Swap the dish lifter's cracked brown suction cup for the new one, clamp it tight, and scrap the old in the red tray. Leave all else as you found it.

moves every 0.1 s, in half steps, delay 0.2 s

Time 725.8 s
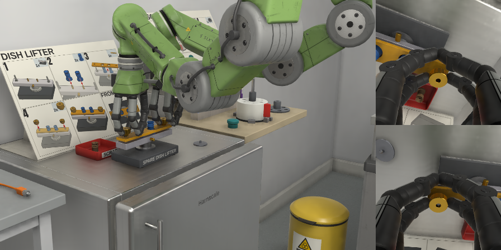C516 R487584564501600500452500412000t518496646i518507646m482518646r482482646e557542539 L466583536500600500463500407000t518504645i518494646m482483646r482518646e510544476

L494500490500562500500
L493498492500562500500
L492500494500562500500
L492500494500564500500
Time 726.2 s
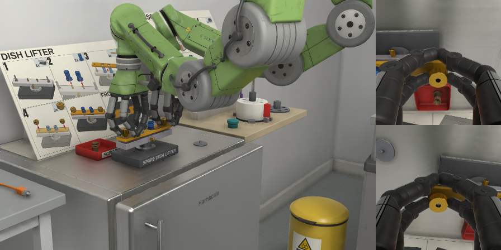C516 R487584564501600500452500412000t518496646i518507646m482518646r482482646e557542539 L465583534500600500428500431000t518504645i518494646m482483646r482517646e510542475

L492500494500564500500
L491500495500562500500
L493498496499562502500
L492498498499562502500
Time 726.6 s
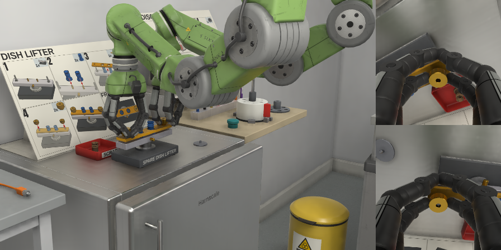C516 R487584564501600500452500413000t518496646i518507646m482518646r482482646e557542539 L463583533500600500404500472000t518504645i518494646m482483646r482517646e509541475

L492500498500562500500
L491500500500562500500
L492500502500562500500
L492500502500564500500
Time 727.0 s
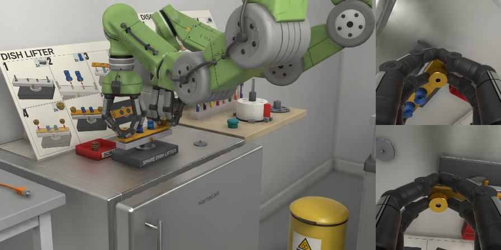C516 R487584564501600500452500413000t518496646i518507646m482518646r482482646e557542539 L461583533500600500402500519000t518504645i518494646m482483646r482517646e509539475

L492500502500564500500
L493500505502562501500
L493500505502562501500
L494500506499562502500
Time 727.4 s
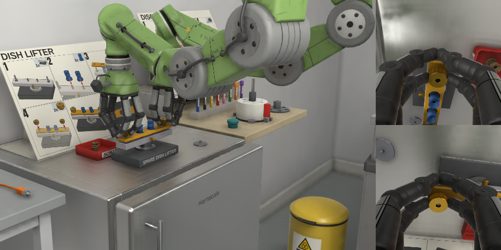C516 R487584564501600500452500413000t518496646i518507646m482518646r482482646e557542539 L459583534500600500421500562000t518504645i518494646m482483646r482517646e507536476

L496500507499562502500
L496500507500562500500
L498500508500562500500
L499500506502562501500
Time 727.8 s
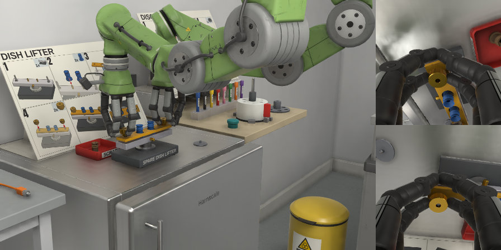C516 R487584564501600500452500413000t518496646i518507646m482518646r482482646e557542539 L458583535500600500458500591000t518504645i518494646m482482646r482517646e506534478

L499500506502562501500
L501500507500562500500
L502500508500564500500
L503500506502564501500
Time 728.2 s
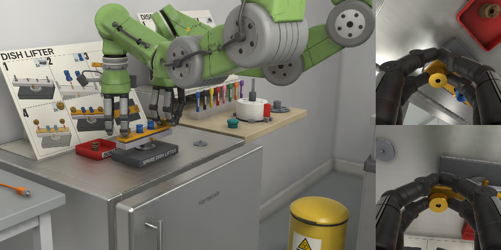C516 R487584564501600500452500413000t518496646i518507646m482518646r482482646e557542539 L457583537500600500504500600000t518504645i518494646m482483646r482517646e506532479

L505498507502562501500
L505498507500562500500
L506498506500562500500
L506498506502562501500
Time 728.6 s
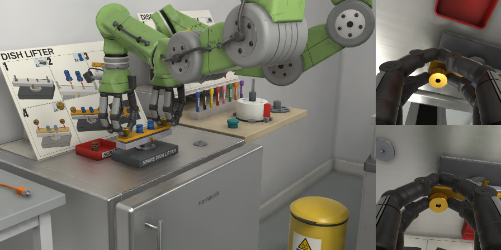C516 R487584564501600500452500412000t518496646i518507646m482518646r482482646e557542539 L458583540500600500549500587000t518504645i518494646m482483646r482517646e506530480

L507498504502552501500
L506498501500540500500
L503498499500522500500
hold
